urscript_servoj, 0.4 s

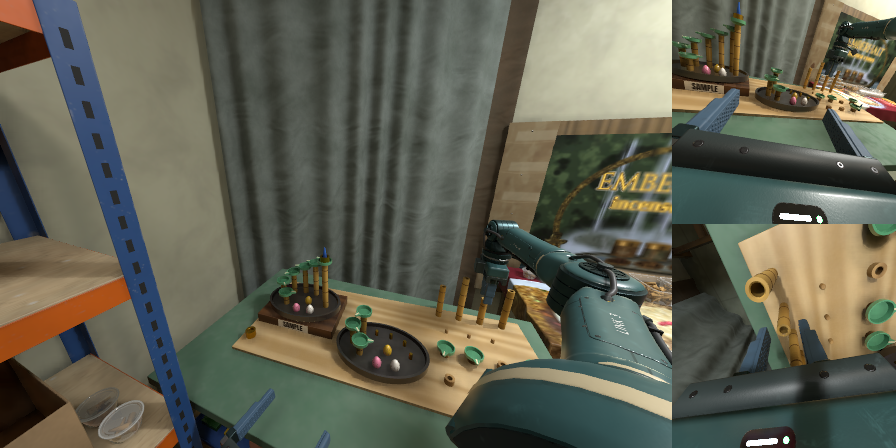R joints 68 85 -66 38 -93 89 -77, 281 -773 113, 0 0 -100, -48 88 -1, 38. L joints 28 22 -73 112 155 7 57, 344 -156 111, 33 -94 7, -94 -34 0, 110. Torso joints 357. Base. Head -38 18. Camera 103 -57 529, 75 -58 -31, -61 -79 0
servoj([1.1854, 1.4875, -1.1520, 0.6559, -1.6159, 1.5617, -1.3394]) # right
rq_move(167) # right
servoj([0.4832, 0.3833, -1.2740, 1.9464, 2.7103, 0.1183, 1.0021]) # left
rq_move(0) # left
set_torso([0.357])
set_base([0.000, 0.000, 0.0000])
set_head([-0.6618, 0.3129])

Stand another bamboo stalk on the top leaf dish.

servoj([1.1550, 1.4647, -1.1615, 0.6159, -1.5917, 1.5355, -1.3589]) # right
rq_move(177) # right
